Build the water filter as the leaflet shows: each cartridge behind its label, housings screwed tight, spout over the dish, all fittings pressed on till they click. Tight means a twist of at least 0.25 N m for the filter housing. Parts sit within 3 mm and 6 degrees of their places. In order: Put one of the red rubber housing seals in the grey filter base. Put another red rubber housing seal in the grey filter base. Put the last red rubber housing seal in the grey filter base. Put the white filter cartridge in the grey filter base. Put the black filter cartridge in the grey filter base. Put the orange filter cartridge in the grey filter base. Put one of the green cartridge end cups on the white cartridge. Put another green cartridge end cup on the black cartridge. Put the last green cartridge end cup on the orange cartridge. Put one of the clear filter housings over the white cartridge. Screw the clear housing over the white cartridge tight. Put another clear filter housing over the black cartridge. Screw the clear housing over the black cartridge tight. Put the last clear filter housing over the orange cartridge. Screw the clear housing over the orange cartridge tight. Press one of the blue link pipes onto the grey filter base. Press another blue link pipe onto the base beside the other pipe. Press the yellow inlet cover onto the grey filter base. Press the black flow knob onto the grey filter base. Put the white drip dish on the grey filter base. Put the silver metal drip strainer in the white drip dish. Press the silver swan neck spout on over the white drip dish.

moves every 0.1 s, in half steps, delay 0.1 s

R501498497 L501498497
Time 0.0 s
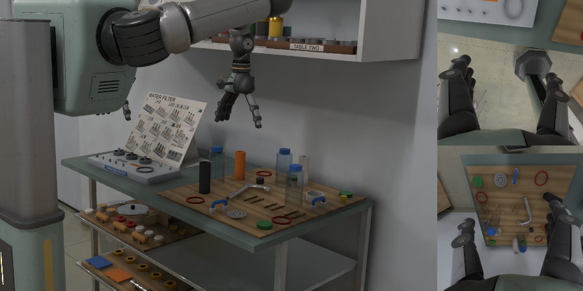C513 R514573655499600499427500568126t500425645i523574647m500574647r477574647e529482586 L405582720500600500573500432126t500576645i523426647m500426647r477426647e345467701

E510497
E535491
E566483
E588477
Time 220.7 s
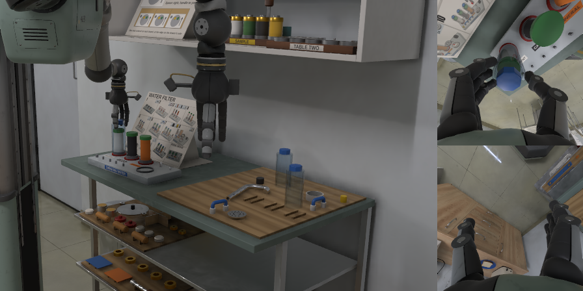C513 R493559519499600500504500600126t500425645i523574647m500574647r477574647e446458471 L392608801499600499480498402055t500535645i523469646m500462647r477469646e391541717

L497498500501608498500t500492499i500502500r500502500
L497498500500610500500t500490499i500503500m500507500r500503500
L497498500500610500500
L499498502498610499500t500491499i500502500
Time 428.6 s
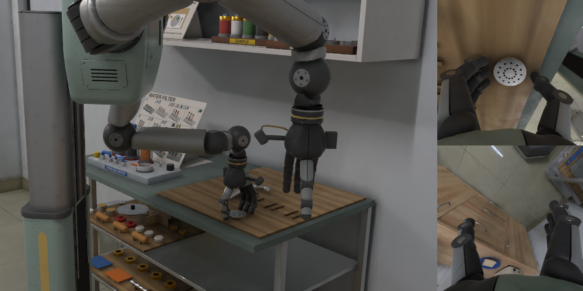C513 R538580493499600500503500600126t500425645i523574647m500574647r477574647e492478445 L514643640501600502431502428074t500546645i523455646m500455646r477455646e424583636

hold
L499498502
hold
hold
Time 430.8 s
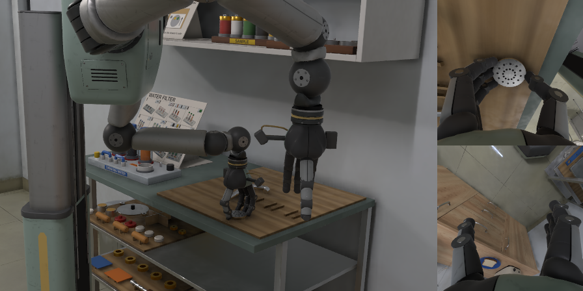C513 R538580493499600500503500600126t500425645i523574647m500574647r477574647e492478445 L514643640501600502431502428054t500535644i523470646m500463647r477471646e425583636

L489466515503496502500
L476464532504492505500
L462468556504490508500
L447474580503486512500
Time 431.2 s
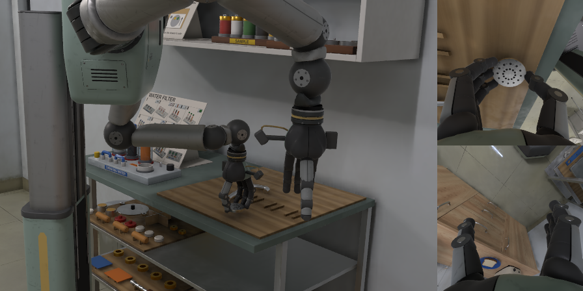C513 R538580493499600500503500600126t500425645i523574647m500574647r477574647e492478445 L512637643499600504433502426054t500535645i523470646m500463647r477471646e423583642

L436480599502484514500
L428486609499482512500
L426490609497482508500
L423494612498482506500
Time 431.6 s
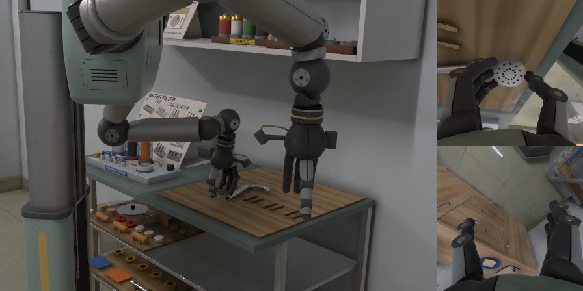C513 R538580493499600500503500600126t500425645i523574647m500574647r477574647e492478445 L499633663491599504442498419054t500535645i523470646m500463647r477471646e418581643

L425498611499482504500
L423500610500482503500
L418496609502480501500
L415494607504478501500
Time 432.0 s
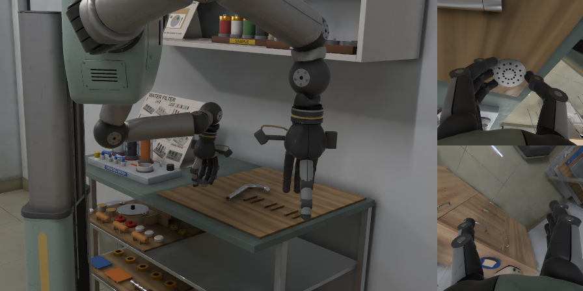C513 R538580493499600500503500600126t500425645i523574647m500574647r477574647e492478445 L483632687488599500454495411054t500535645i523470646m500463647r477471646e417581637

L414492601507478497500
L408490599508480496500
L407486593509480494500
L406484592509478494500
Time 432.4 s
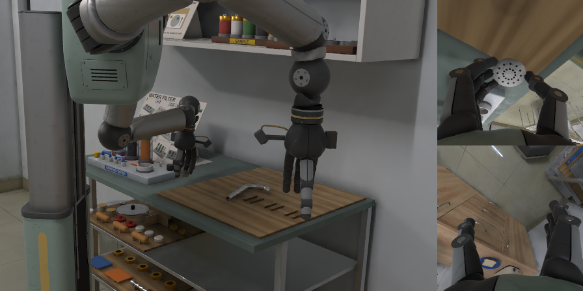C513 R538580493499600500503500600126t500425645i523574647m500574647r477574647e492478445 L464630709490599501469498405054t500535645i523470646m500463647r477471646e421583637

L404484591509478494500
L403484590507480493500
L407492583503480492500
L419502570500482493500
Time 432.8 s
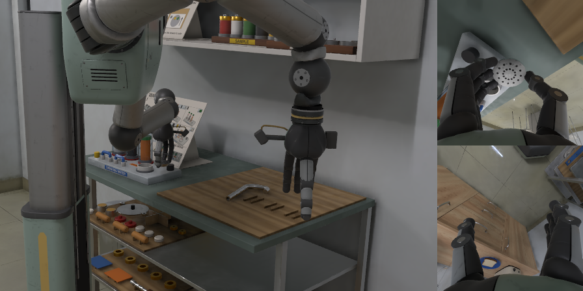C513 R538580493499600500503500600126t500425645i523574647m500574647r477574647e492478445 L444626729495600505485505401054t500535645i523470646m500463647r477471646e429584642

L434512556500486493500
L453520540499490494500
L471520523497494498500
hold
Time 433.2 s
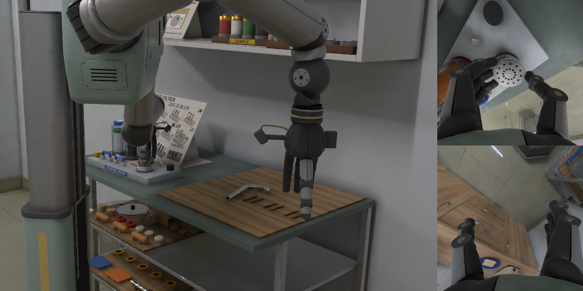C513 R538580493499600500503500600126t500425645i523574647m500574647r477574647e492478445 L429629742501600504496504400054t500535645i523470646m500463647r477471646e435583653

hold
L498498499
hold
hold
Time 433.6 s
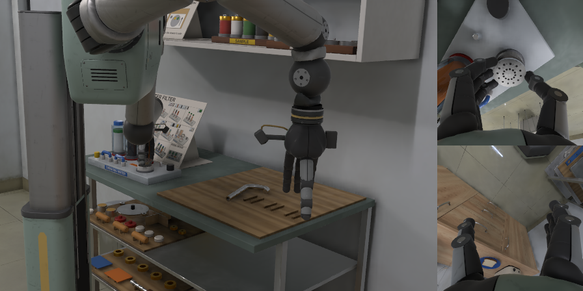C513 R538580493499600500503500600126t500425645i523574647m500574647r477574647e492478445 L428630743501600503497503400054t500535645i523470646m500463647r477471646e436582655

hold
L498500499
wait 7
L498500499
L500502500
L502506501i500504499m500514498r500503500
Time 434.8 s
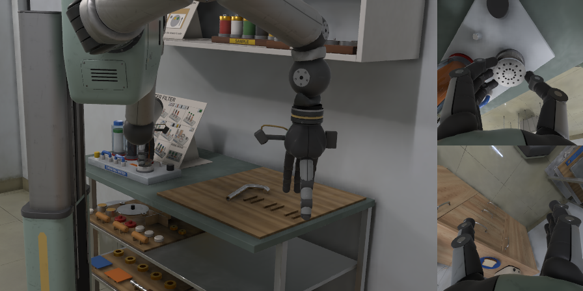C513 R538580493499600500503500600126t500425645i523574647m500574647r477574647e492478445 L428630743501600503497503400054t500535645i523470646m500463647r477471646e436582655

L500508503
L497510500
L498510499
L498510499
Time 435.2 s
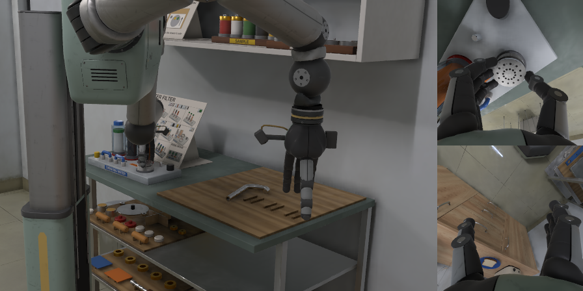C513 R538580493499600500503500600126t500425645i523574647m500574647r477574647e492478445 L428632743501600503497503400054t500535645i523470646m500463647r477471646e437582655

L498510499
L498508499
hold
hold
